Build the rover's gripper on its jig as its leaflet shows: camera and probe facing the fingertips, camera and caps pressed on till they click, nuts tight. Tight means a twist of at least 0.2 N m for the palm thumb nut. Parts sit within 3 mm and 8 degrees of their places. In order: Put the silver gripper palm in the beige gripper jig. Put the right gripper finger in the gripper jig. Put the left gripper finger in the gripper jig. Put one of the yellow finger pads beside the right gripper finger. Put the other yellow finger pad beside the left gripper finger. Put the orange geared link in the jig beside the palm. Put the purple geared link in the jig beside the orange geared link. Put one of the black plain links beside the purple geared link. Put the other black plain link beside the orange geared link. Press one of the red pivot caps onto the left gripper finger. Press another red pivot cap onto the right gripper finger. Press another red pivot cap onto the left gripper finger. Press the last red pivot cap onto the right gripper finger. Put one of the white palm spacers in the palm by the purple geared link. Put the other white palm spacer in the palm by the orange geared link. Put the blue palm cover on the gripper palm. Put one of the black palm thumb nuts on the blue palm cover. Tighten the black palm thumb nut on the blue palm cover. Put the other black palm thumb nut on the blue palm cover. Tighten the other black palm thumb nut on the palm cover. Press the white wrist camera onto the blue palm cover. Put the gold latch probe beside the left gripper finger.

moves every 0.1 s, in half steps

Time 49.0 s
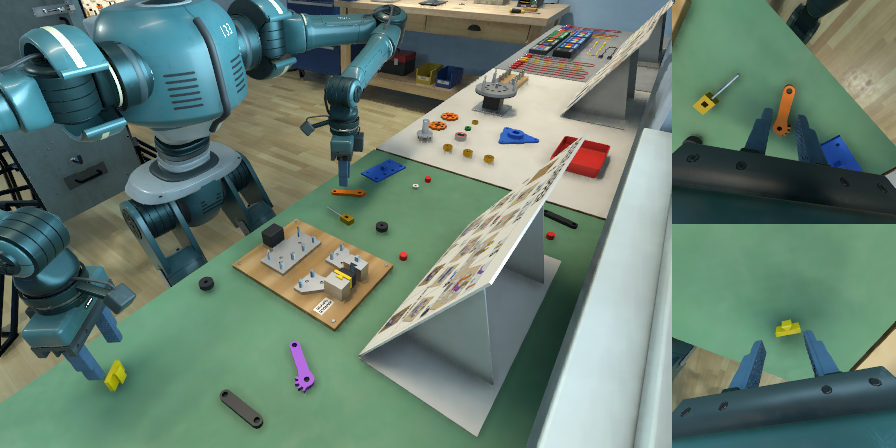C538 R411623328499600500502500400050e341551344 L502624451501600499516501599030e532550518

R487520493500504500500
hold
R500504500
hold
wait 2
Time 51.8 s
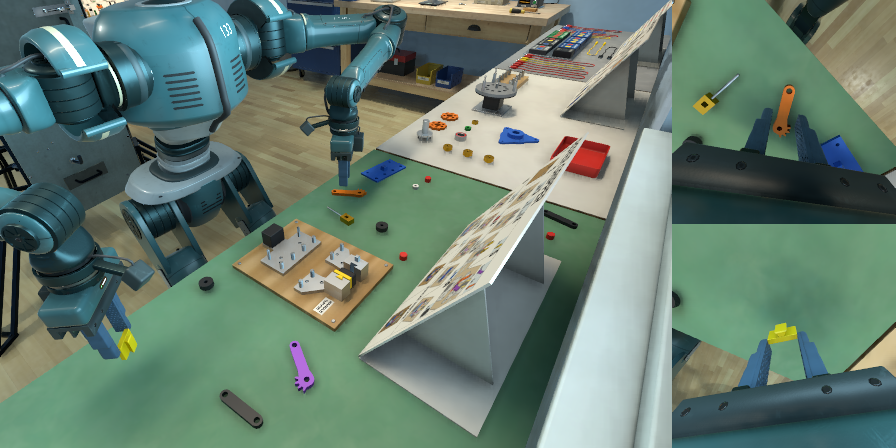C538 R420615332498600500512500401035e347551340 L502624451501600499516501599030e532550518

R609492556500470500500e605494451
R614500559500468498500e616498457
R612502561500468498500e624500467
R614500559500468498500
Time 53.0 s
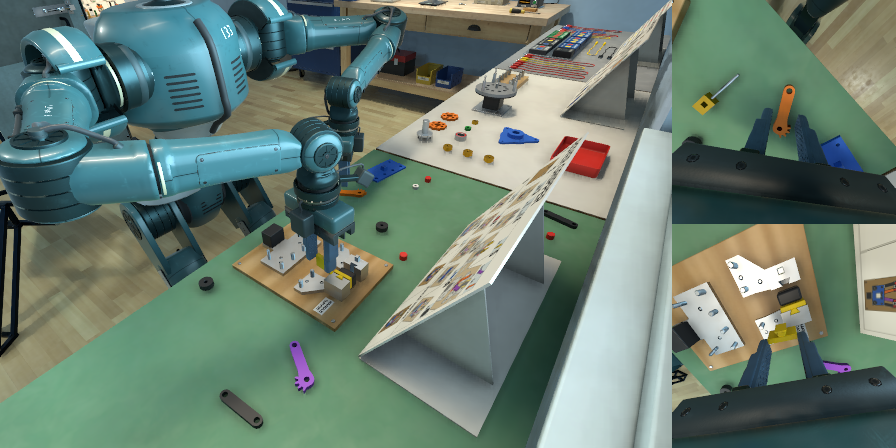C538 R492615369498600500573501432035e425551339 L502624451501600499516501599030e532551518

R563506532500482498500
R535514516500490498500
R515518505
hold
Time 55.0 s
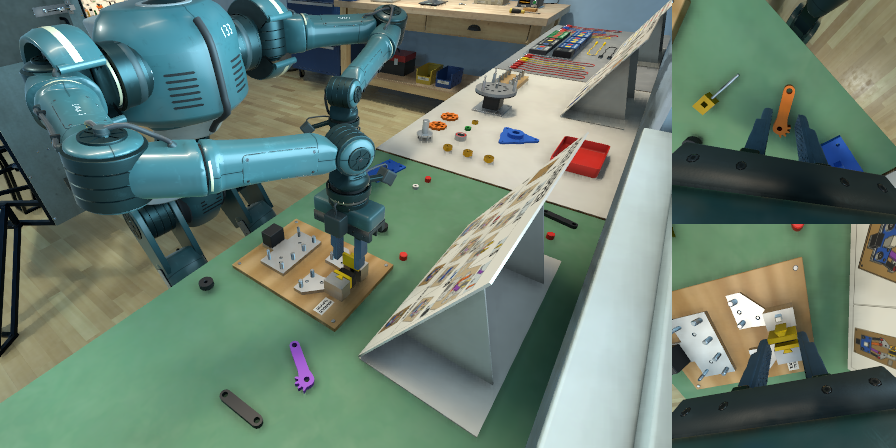C538 R502619373499600500579501439035e433554345 L502624451501600499516501599030e532550518

hold
hold
hold
R500502500
R500504500
R500506500
R500508500
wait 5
R498508500
hold
R498508502
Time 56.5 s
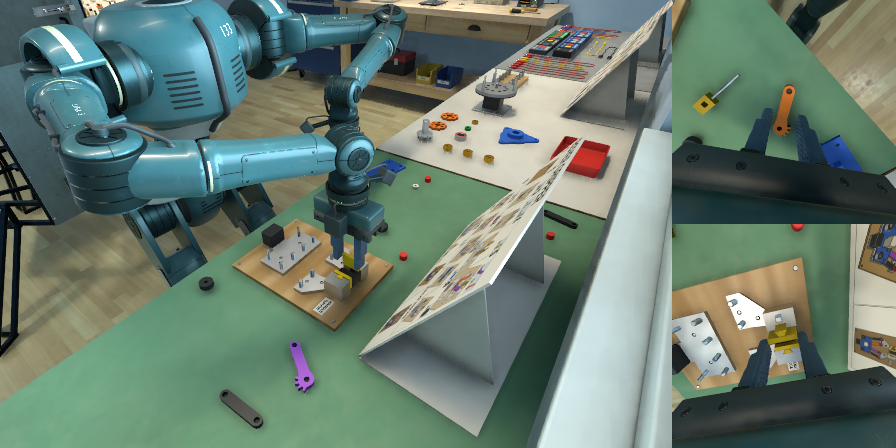C538 R502619373500600500579500439035e433554345 L502624451501600499516501599030e532550518

R499508504
R500508502
R502508502
hold
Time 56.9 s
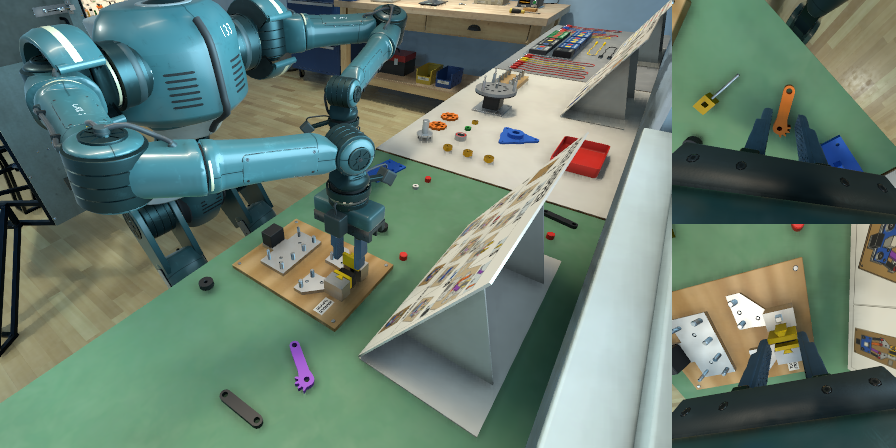C538 R502619373499600500579500439035e433554345 L502624451501600499516501599030e532550518

R502508500
R502508498
R503508497
R501508496
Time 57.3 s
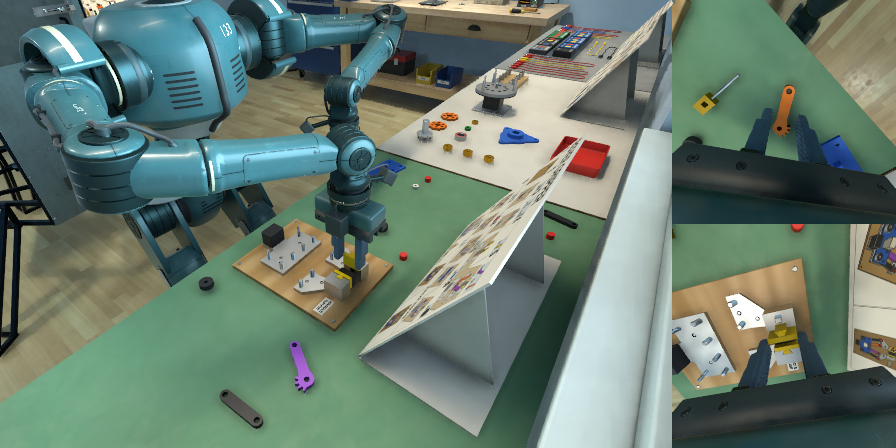C538 R502619373499600500579501439035e433554345 L502624451501600499516501599030e532550518

R497508495
hold
R495508495
R493508496
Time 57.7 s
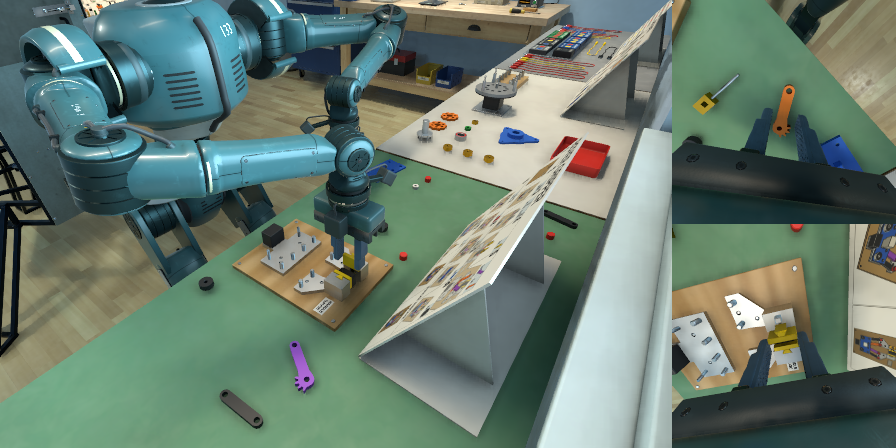C538 R502619373500600500579500439035e433554345 L502624451501600499516501599030e532550518

hold
R494508501
R493508503
R495508505
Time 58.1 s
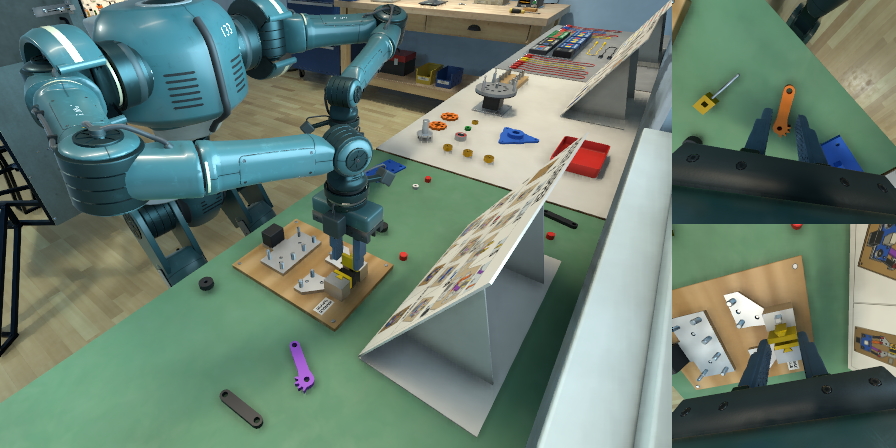C538 R501619373500600500579500439035e432554344 L502624451501600499516501599030e532550518

R496510507
R496508507
R497508505
R499508504
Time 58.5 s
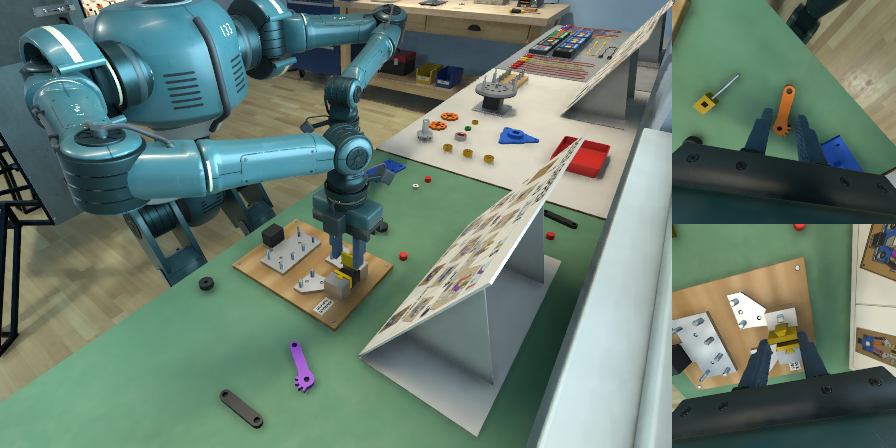C538 R501619374500600500579500439035e433554345 L502624451501600499516501599030e532550518

R503508503
hold
R506508501
hold
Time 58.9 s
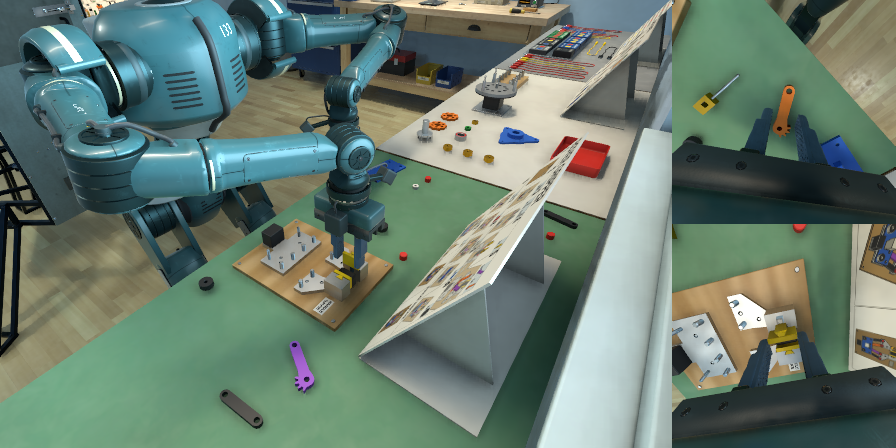C538 R502619374499600500579500439035e434554345 L502624451501600499516501599030e532550518

R504508499
R505508497
R503508495
R502508492
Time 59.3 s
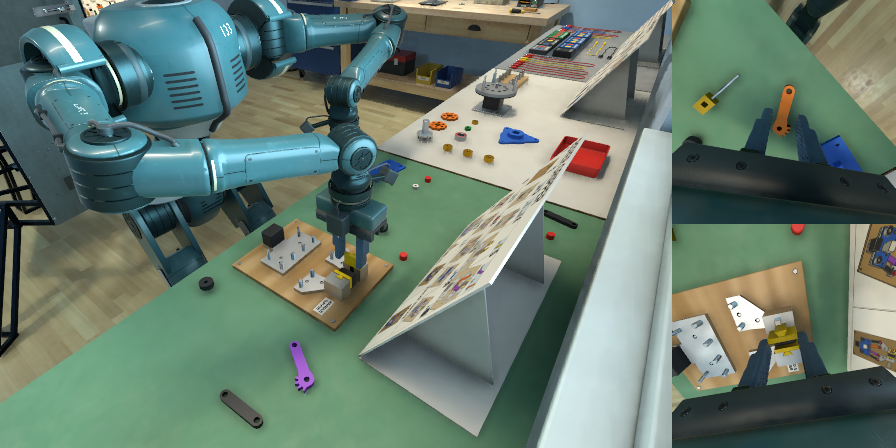C538 R503619374499600500579501439035e434554346 L502624451501600499516501599030e532550518

R498508491
hold
R495508493
R493508492
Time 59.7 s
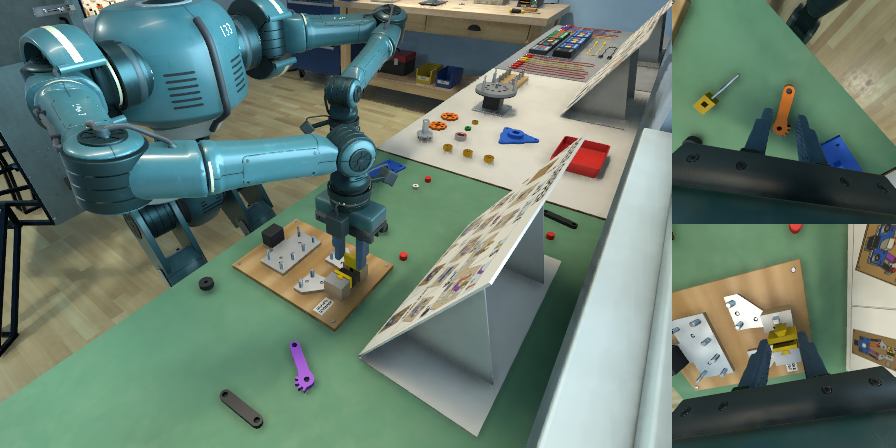C538 R502619373500600500579500439035e433554345 L502624451501600499516501599030e532550518

hold
R493510496
hold
R492508498
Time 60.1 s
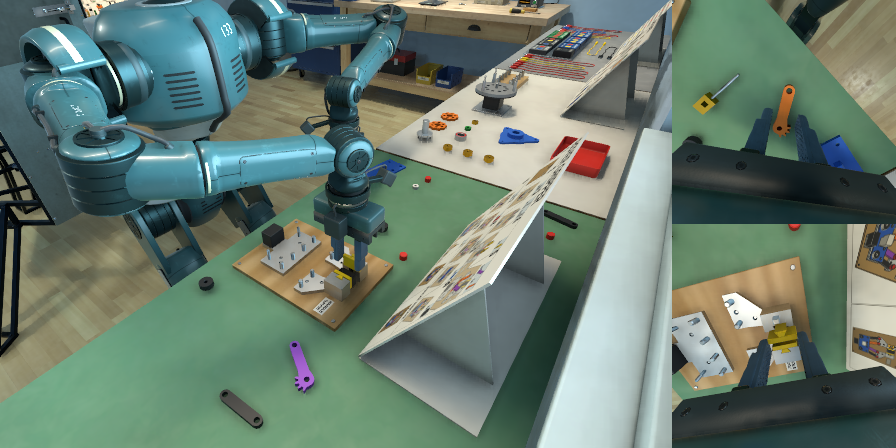C538 R502620372501600500579500439035e432554344 L502624451501600499516501599030e532550518

R492508500
R491508502
R491510502
R493510503
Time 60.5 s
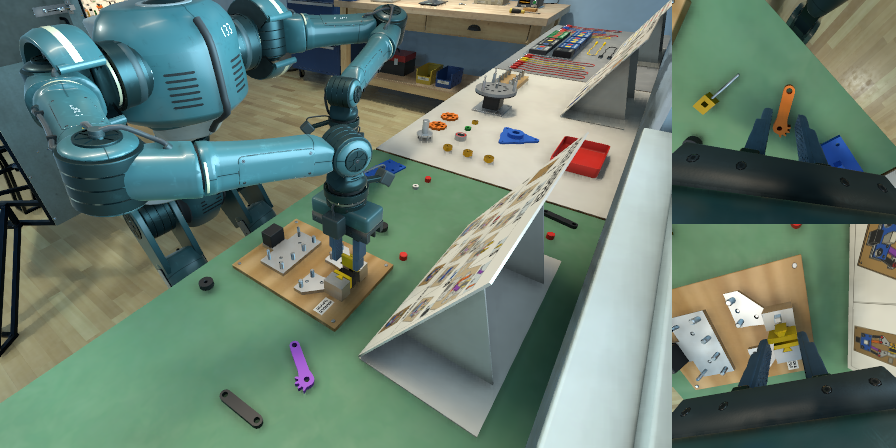C538 R501620372500600500579500439035e432554344 L502624451501600499516501599030e532550518

R495508505
R494510507
R494510507
R496508507
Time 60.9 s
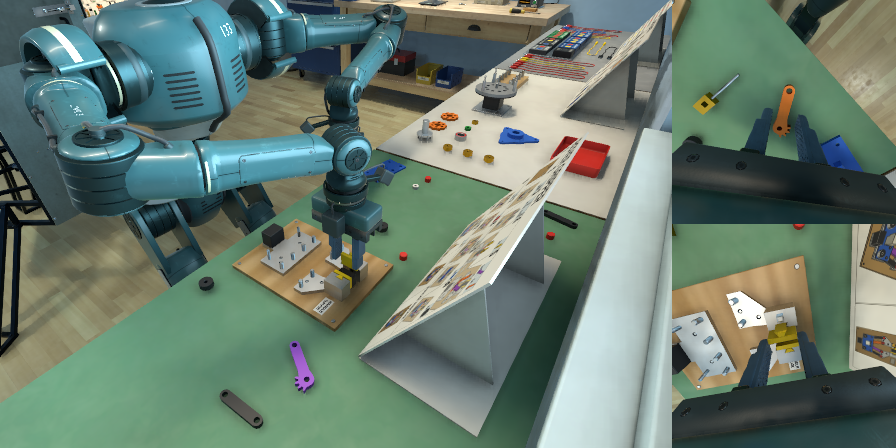C538 R501620373500600500579500439035e432554344 L502624451501600499516501599030e532550518

R499508506
hold
R502508502
R503508503
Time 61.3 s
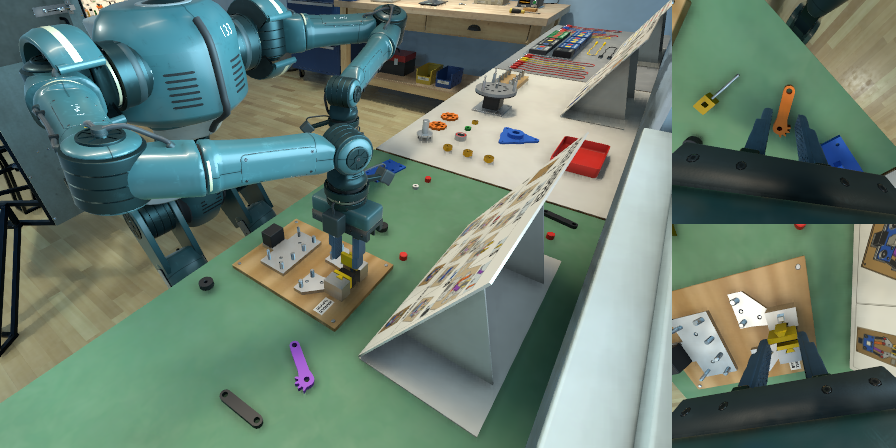C538 R501619374499600500579500439035e433554345 L502624451501600499516501599030e532550518

R505508505
R507508504
R506508501
R504508499
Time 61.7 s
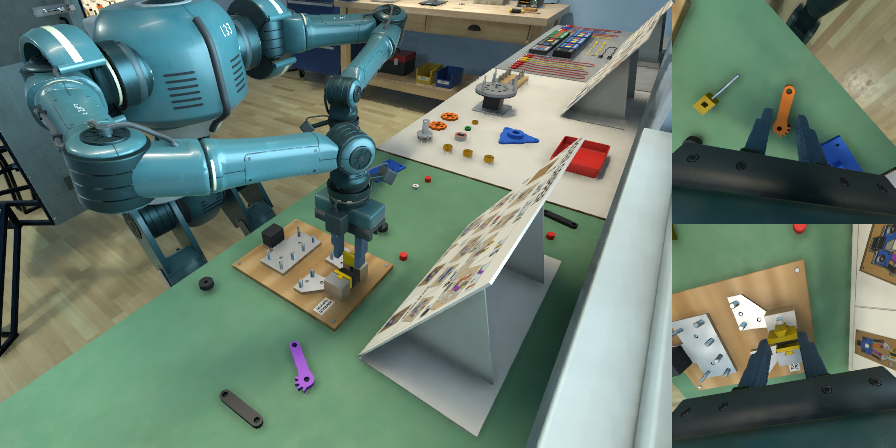C538 R502619374499600500579501439035e434554345 L502624451501600499516501599030e532550518

R503508497
R503508495
R503508495
R501508494
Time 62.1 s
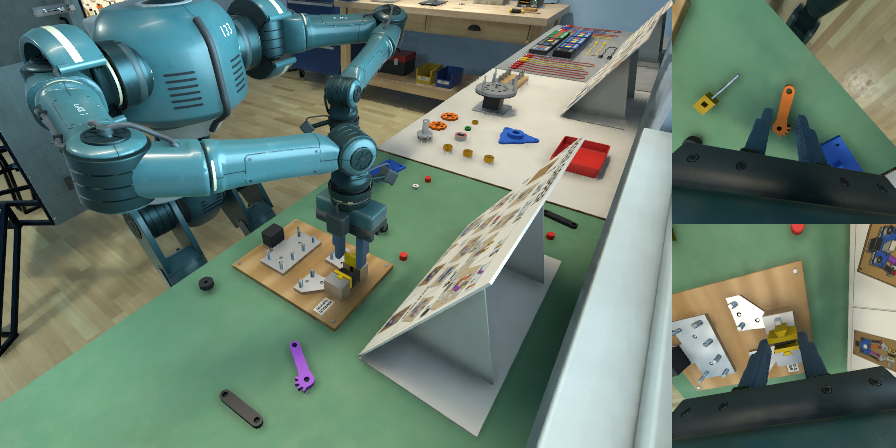C538 R503619374499600500579501439035e434554345 L502624451501600499516501599030e532550518

R500508492
R496508491
hold
R495508497
